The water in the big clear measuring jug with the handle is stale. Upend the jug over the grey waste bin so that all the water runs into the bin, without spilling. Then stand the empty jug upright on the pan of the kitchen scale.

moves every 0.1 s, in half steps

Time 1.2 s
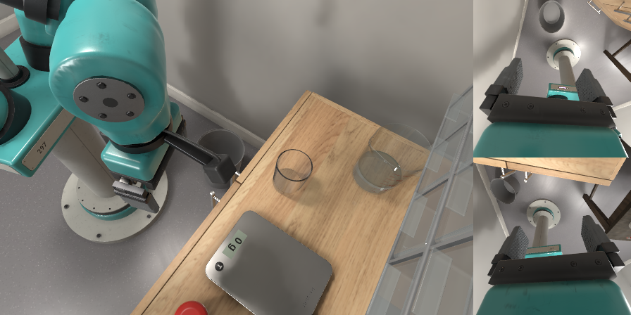C560 R477592296500600500472500404094 L506588427500600500472500404094

R500500500500500500496
R511502504501498497500
R527506509501494493496
R551510517503490487500
R574510523506484481497
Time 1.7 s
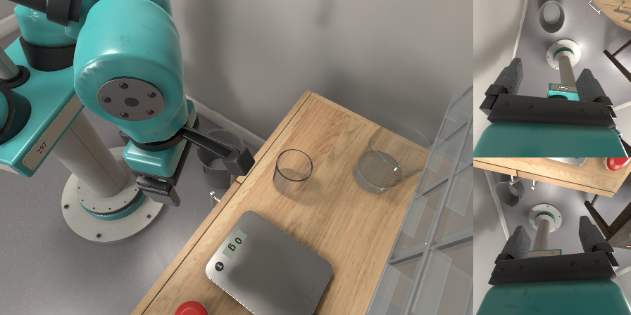C560 R485593299507600502477504403083 L506588427500600500472500404094

R591512530506482477500
R599512535505480475496
R601514536505480475500
R599518535504480473496
R600520537504480473500
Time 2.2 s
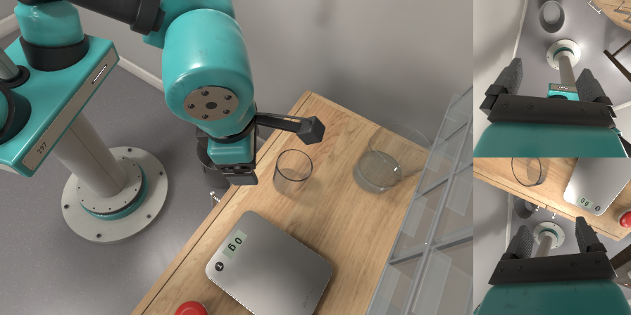C560 R511598308528596510498511401075 L506588427500600500472500404094

R598516538504482473496
R598514538503482471500
R595514537502482470496
R595518537501482470500
R593518538501482470496
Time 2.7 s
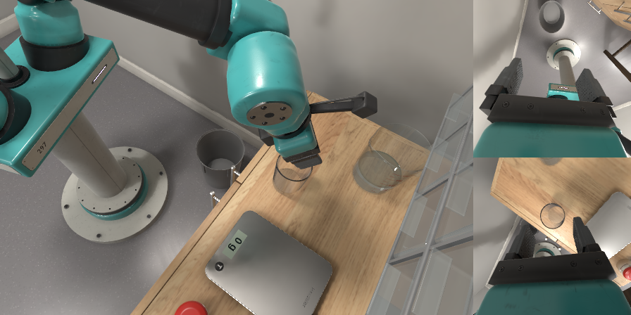C560 R535602317547587518515512402067 L506588427500600500472500404094

R595518541501484470500
R598518542498486470497
R596518543498486470500
R593518542497486468496
R590518544497488468500
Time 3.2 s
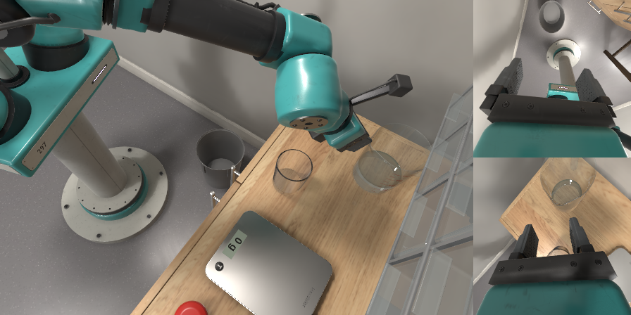C560 R560606328565571525531504405056 L506588427500600500472500404094

R583516543495490469496
R568512537495492473500
R550508528496494479500
R531502516498496487500
R513500507
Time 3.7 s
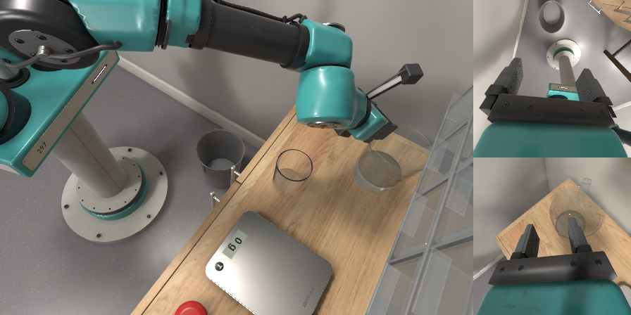C560 R577609337577557528538493408052 L506588427500600500472500404094

hold
hold
R502502499
R512512505
R526526511500502500500
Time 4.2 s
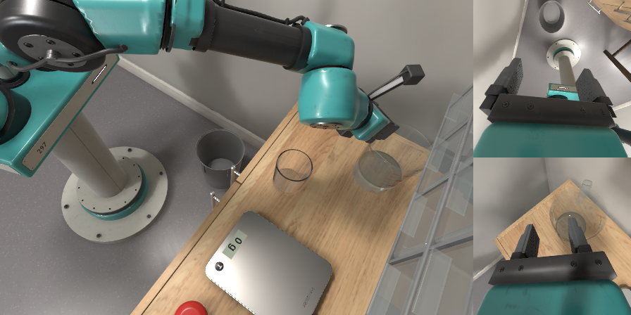C560 R578610337577557528538493408052 L506588427500600500472500404094

R538536517
R545540518500502500500
R544538516
R539530514
R529520508
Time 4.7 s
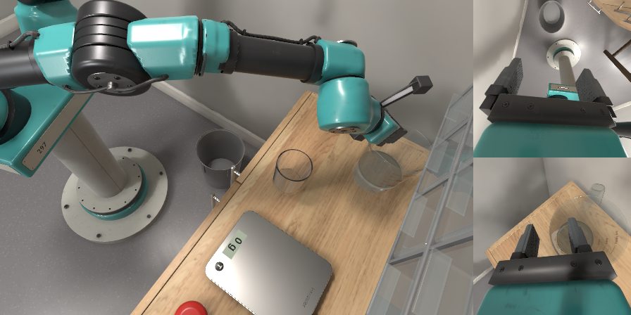C560 R589620341577558527537493407052 L506588427500600500472500404094

R519514506
hold
R503502501
hold
R500500500500500500460
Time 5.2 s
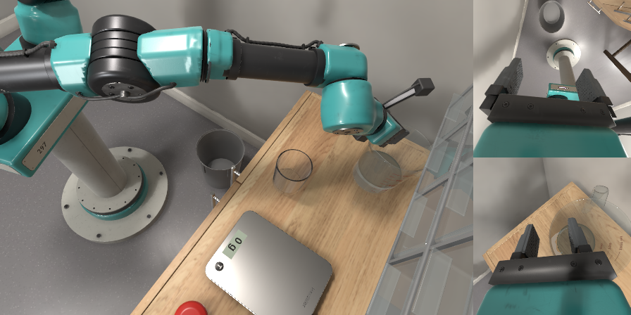C560 R591622342577558527537493407052 L506588427500600500472500404094

R500498500499500498460
R500500500500500500460
R500500500500500500460
hold
hold
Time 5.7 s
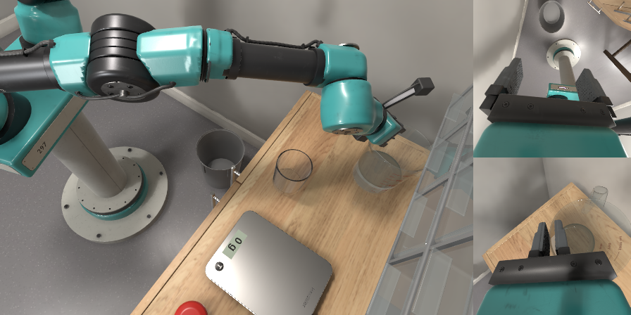C560 R591621342578557526537493407013 L506588427500600500472500404094

hold
hold
R500498500
R495490503
R486476507
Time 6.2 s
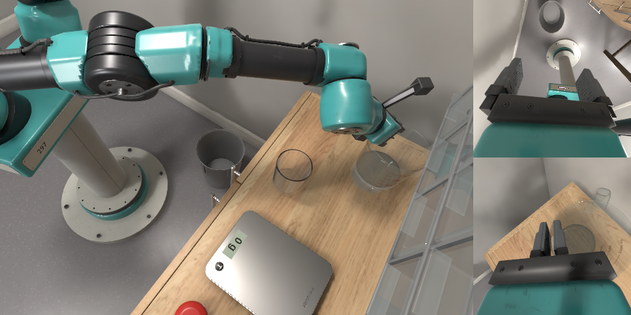C560 R590621343577557527537494407009 L506588427500600500472500404094

R475454508
R471444508
R474450506
R480466505
R490482503
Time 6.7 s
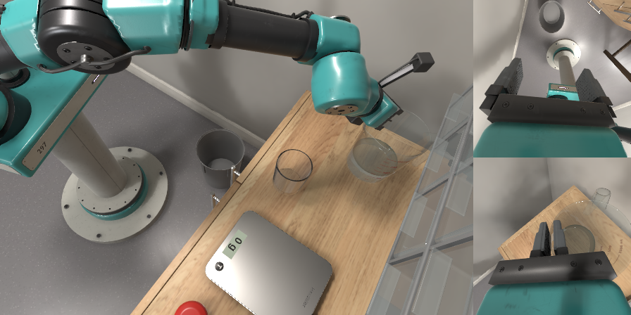C560 R584610345578557527537494407009 L506588427500600500472500404094

hold
hold
hold
R490496512497496499500
R479494529497492499500
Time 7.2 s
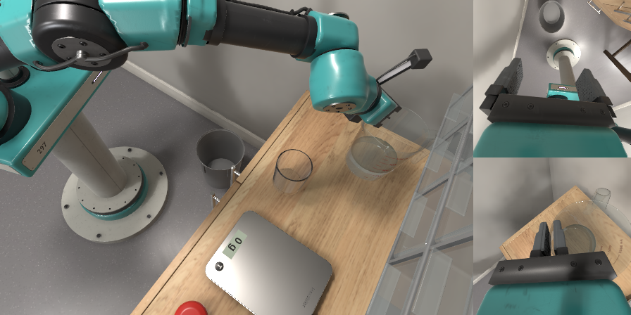C560 R583610346577557528538493408009 L506588427500600500472500404094

R465488547497488499500
R453488558498484501500
R440488568498480501500
R431492576498478501500
R427492582497478499500
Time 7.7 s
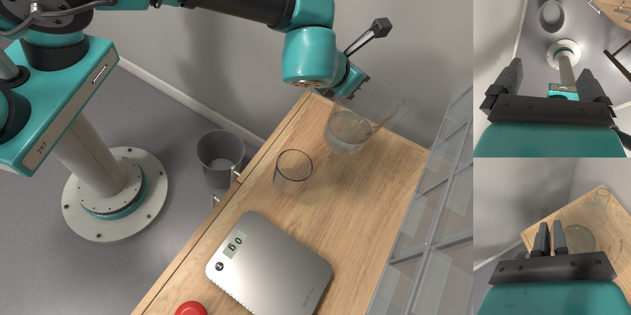C560 R570607362572557539551493414009 L506588427500600500472500404094

R424492584497478499500
R422494585498476501500
R421496583500476500500
R420500581500478500500
R421504578497478499500
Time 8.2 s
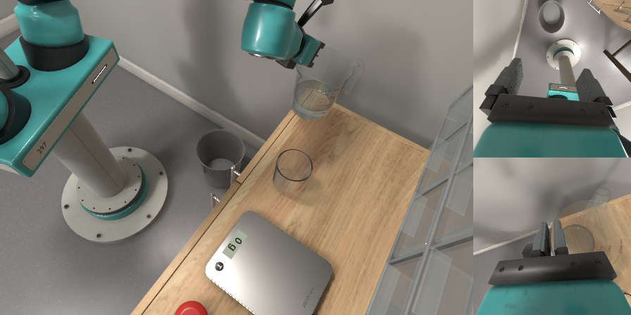C560 R549606385563557553567494426009 L506588427500600500472500404094

R423510577497478499500
R424518576500478500500
R426530576500478500500
R427542573497478499500
R431552567497478499500
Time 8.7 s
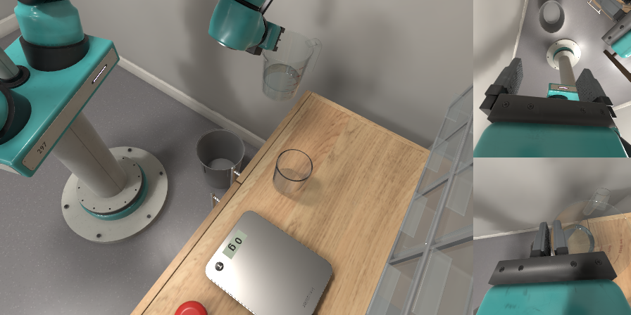C560 R529613405552557564580493441009 L506588427500600500472500404094

R434560565500480500500
R445570559500482500500
R452578556498482501500
R456586549498484501500
R457586544499486498500
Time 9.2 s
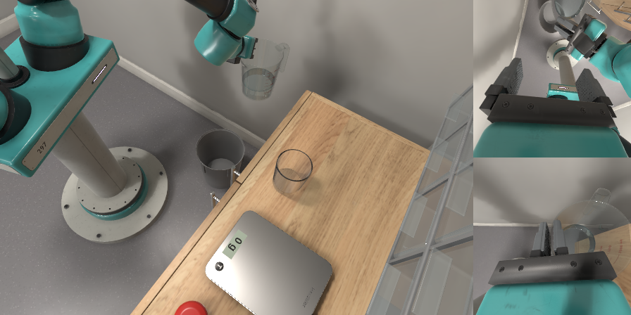C560 R513635422539558572590493457009 L506588427500600500472500404094

R457590540499486498500
R459592534500488500500
R463596532500490500500
R463596532497490499500
R463596532497492499500
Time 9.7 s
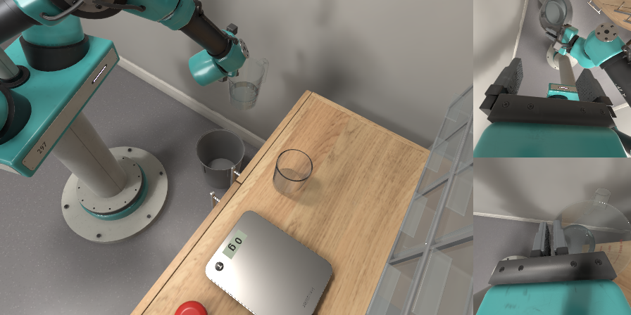C560 R503658431532558575594493466009 L506588427500600500472500404094

R462596531500494500500
R461598529501494502500
R463596528499496503500
R462594526500498504500
R459590525502500508500
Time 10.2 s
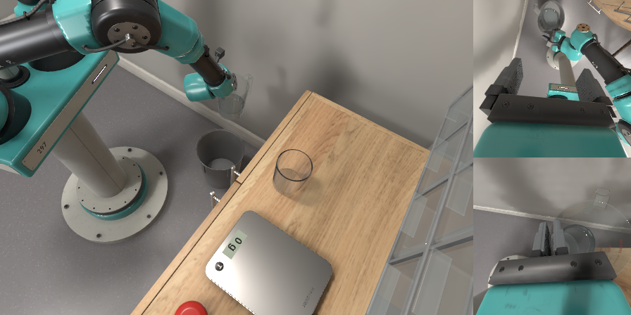C560 R493684440527558577595495470009 L506588427500600500472500404094

R456592524504502512500
R453596522505506515500
R452594520507508519500
R449590519507510523500
R451584518509514527500
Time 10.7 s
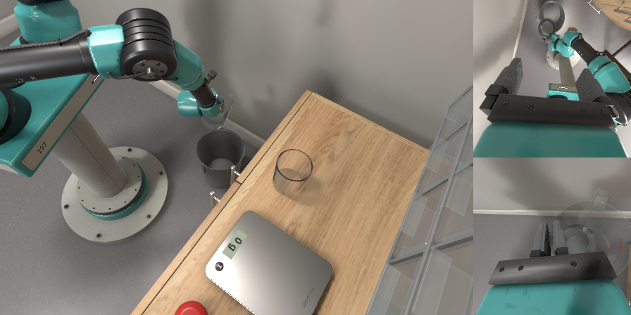C560 R478712446521557580592516464009 L506588427500600500472500404094

R452578515513516529500
R462568513513516529500
R469560509513514529500
R479548506513514525500
R485538505511512521500
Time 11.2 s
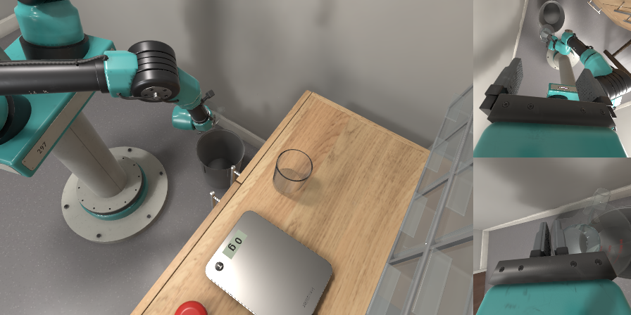C560 R470729450518551584578545456009 L506588427500600500472500404094

R490524503508510516500
R494514501505506511500
R499506498
R499502498
hold
